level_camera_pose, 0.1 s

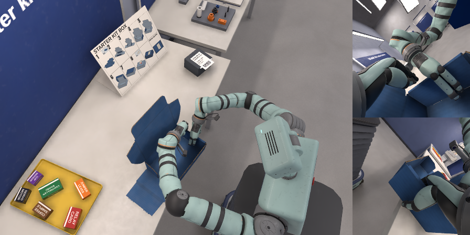R 94 1313 650, -2 100 -3, -45 -4 -89, 18, tips 13 24 105, 18 54 105, 4 55 105. L 48 1237 675, 21 88 42, -39 47 -79, 0, tips 11 -40 103, 18 -39 105, 3 -42 106. Base. Camera 2137, 0 86 51, 100 0 0
R524828412498600497455496411018t500500500i500500500m500500500 L512809419521588542461547421000t500500500i500500500m500500500 B500500500

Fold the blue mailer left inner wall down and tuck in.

R524829412498600497455496411019 Lt503493498i499505498m501505498
